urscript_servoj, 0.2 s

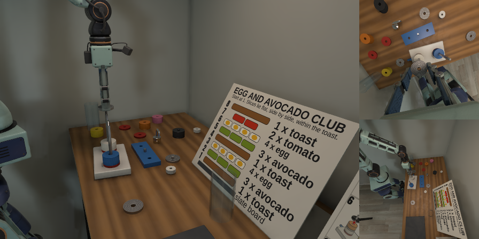R joints 6 1 -11 128 0 51 12, 348 -96 203, -1 0 -100, -49 -87 0, 50. Torso joints 405. Base. Camera -108 -864 452, 68 65 -34, 69 -73 1
servoj([0.1134, 0.0247, -0.1836, 2.2338, 0.0077, 0.8922, 0.2054])
rq_move(163)
set_torso([0.405])
set_base([0.000, 0.000, 0.0000])

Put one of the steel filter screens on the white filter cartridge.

servoj([0.1125, 0.0400, -0.1822, 2.2477, 0.0119, 0.8620, 0.2047])
rq_move(185)
